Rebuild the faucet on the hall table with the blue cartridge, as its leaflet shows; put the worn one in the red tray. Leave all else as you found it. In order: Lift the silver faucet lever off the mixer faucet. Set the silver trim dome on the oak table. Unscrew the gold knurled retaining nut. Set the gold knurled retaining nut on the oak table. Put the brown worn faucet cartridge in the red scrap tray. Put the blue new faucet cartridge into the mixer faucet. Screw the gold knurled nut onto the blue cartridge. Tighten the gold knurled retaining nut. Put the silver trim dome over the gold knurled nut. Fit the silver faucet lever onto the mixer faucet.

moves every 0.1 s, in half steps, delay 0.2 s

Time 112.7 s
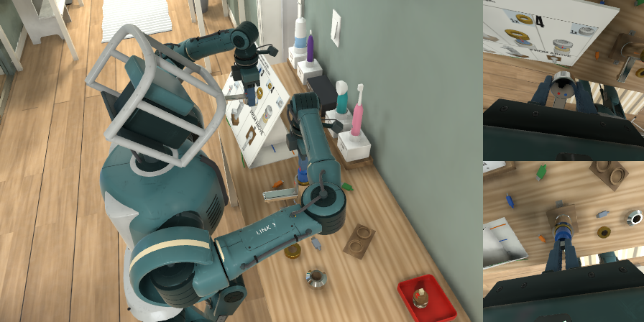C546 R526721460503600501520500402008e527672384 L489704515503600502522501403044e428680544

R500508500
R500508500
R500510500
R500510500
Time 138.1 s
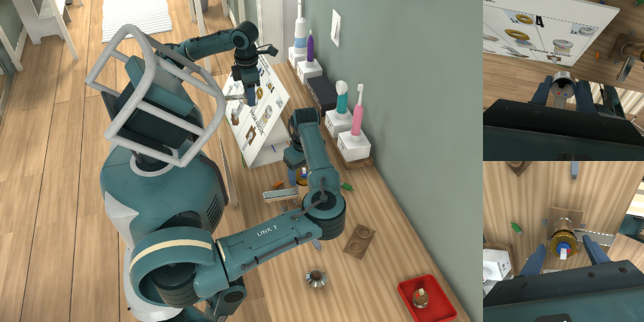C546 R527732459502600498415500447072e527677384 L489704515503600502522501403044e428680544

R500500500500500500460
R500500500500500500460
R500500500500500500490
R500500500500500500490
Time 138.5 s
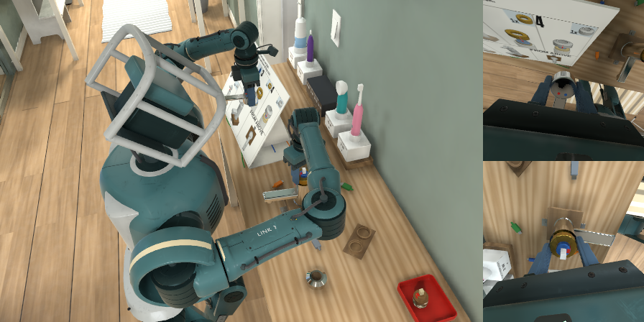C546 R527732459502600498415500447048e527677384 L489704515503600502522501403044e428680544

R500500500500500500490
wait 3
R500500500500510500500
R500500500500540500500
R500500500500568500500
R500500500500580500500
R500500500500580500500
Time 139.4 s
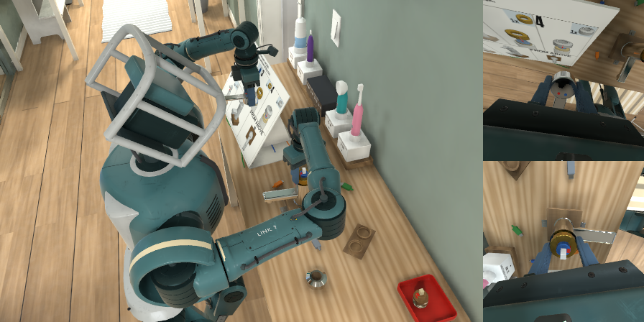C546 R527732459501600497409500458048e527677384 L489704515503600502522501403044e428680544

R500500500500580500500
R500500500500580500500
R500500500500580500500
R500500500500582500500
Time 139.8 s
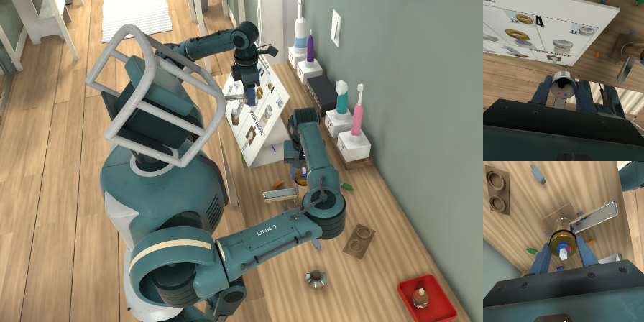C546 R527732459500600497401500516048e527676384 L489704515503600502522501403044e428680544

R500500500500582500500
R500500500500582500500
R500500500500580500500
R500500500500580500500
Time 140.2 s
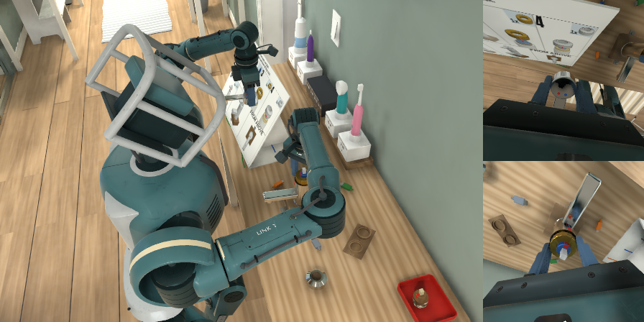C546 R526732459498600498427500568048e527676384 L489704515503600502522501403044e428680544

R500500500500582500500
R500500500502582501500
R500500500502580501500
R500500500500582500500
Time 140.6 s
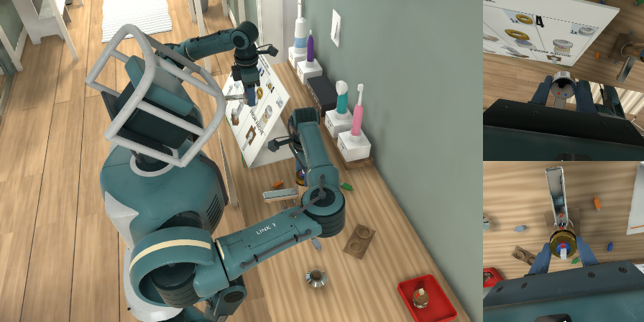C546 R526732459497600499478500598048e527675384 L489704515503600502522501403044e428680544

R500500500500582500500
R500500500502580501500
R500500500500580500500
R500500500500580500500
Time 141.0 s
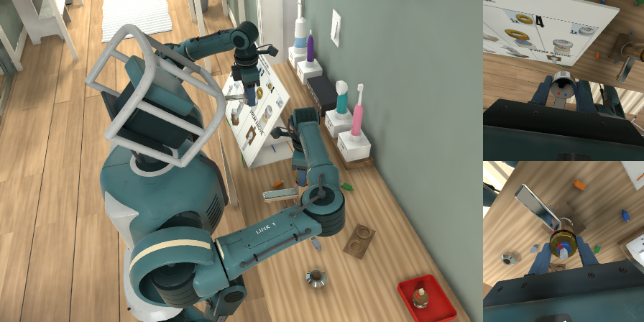C546 R525733459497600501538500593048e527674385 L489704515503600502522501403044e428680544

R500500500500570500500
R500500500500542500500
hold
hold
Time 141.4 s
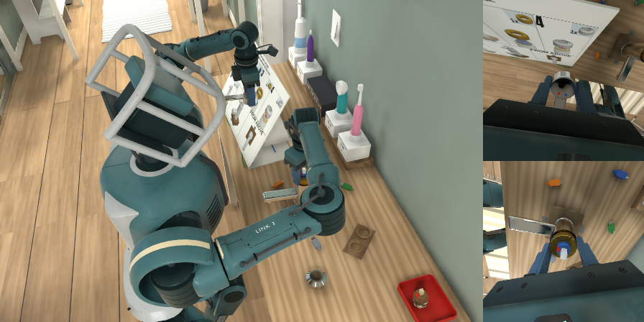C546 R525733459498600503581500558048e527674385 L489704515503600502522501403044e428680544

R500500500500500500524
hold
hold
hold
